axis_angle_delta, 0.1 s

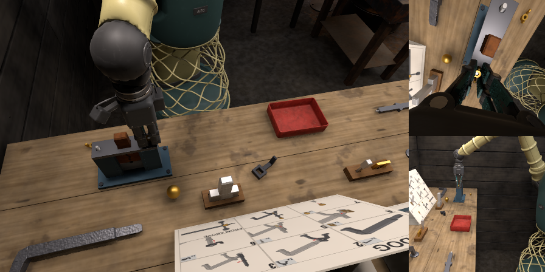R 722 -378 143, 0 0 -100, -98 17 0, 12. Base. Camera 1058 -406 629, -48 25 -84, 43 90 1

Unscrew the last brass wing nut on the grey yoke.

position: -0.1 0.0 0.0; rotation: 0.00 0.00 1.00 27.9; gripper: 0.0
base: 0.0 0.0 0.0
